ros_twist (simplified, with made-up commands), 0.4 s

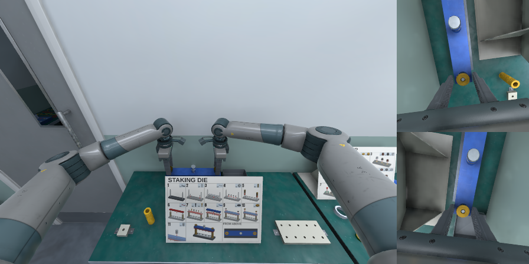R 653 -105 979, 0 0 -100, 100 0 0, 46. L 658 150 978, 0 0 -100, -100 0 0, 51. Base. Camera 147 -1 1549, 84 -1 -55, -1 -100 0

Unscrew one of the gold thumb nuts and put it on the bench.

right_twist: {linear: {x: 0.000, y: 0.000, z: 0.000}, angular: {x: 0.00, y: 0.00, z: 0.00}}
right_gripper: {position: 0.046}
left_twist: {linear: {x: 0.000, y: 0.000, z: 0.000}, angular: {x: 0.00, y: 0.00, z: -0.47}}
left_gripper: {position: 0.051}
cmd_vel: {linear: {x: 0.000, y: 0.000}, angular: {z: 0.000}}
